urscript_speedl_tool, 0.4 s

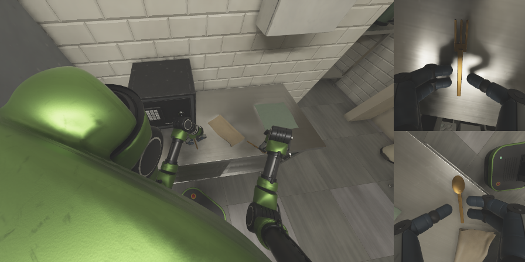R 396 718 325, -1 100 -1, -64 -2 -77, 22, tips 0 -20 130, 12 19 131, -12 19 130. L -11 764 375, -4 100 -1, 97 5 24, 22, tips 0 20 130, 12 -19 130, -12 -19 131. Camera 1670, 0 86 51, 100 0 0

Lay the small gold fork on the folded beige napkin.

speedl(in_tool([0.001, 0.000, 0.000, 0.00, 0.00, 0.00]), a=5) # right
rq_move(210) # right
set_thumb([0.000, 0.000, 0.000]) # right
set_index([0.000, 0.000, 0.000]) # right
set_middle([0.000, 0.000, 0.000]) # right
speedl(in_tool([0.008, 0.001, 0.016, 0.01, 0.00, -0.01]), a=5) # left
rq_move(211) # left
set_thumb([0.000, 0.000, 0.000]) # left
set_index([0.000, 0.000, 0.000]) # left
set_middle([0.000, 0.000, 0.000]) # left
